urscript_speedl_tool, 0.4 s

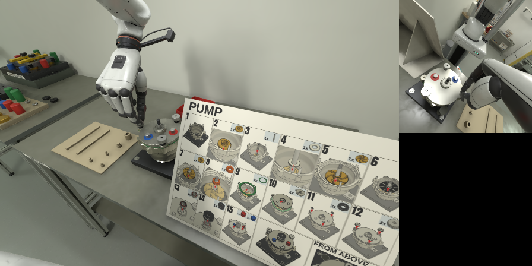R -197 311 461, 2 100 -1, -26 0 -97, 0, tips 18 56 174, 24 77 175, 9 64 89, -14 61 79, -31 59 72. Camera 1321, -3 63 78, 100 5 0

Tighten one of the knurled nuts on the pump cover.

speedl(in_tool([0.001, 0.001, 0.000, -0.01, 0.00, 0.88]), a=5)
rq_move(255)
set_thumb([0.000, 0.000, 0.000])
set_index([0.000, 0.000, 0.000])
set_middle([0.000, 0.000, 0.000])
set_ring([0.000, 0.000, 0.000])
set_little([0.000, 0.000, 0.000])
